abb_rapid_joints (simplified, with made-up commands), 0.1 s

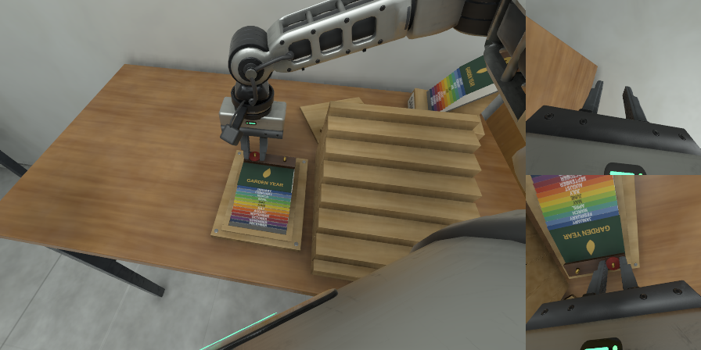R joints 96 37 -111 106 -90 71 -81, 418 -140 58, 0 0 -100, 51 86 0, 23. L joints 110 66 -134 116 164 39 -154, 568 278 194, 96 -15 -23, 23 -4 97, 36. Torso joints 486. Base. Head -23 55. Camera 106 -28 448, 53 -22 -82, -39 -92 0
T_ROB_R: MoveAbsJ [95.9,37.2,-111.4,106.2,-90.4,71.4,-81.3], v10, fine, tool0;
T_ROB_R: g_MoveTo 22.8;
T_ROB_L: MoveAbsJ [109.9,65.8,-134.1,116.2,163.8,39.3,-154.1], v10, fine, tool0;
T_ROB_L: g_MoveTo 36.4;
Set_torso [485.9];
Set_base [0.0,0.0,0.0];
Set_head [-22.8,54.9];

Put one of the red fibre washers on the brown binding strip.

T_ROB_R: g_MoveTo 0.0;
Set_base [-0.1,0.0,0.0];
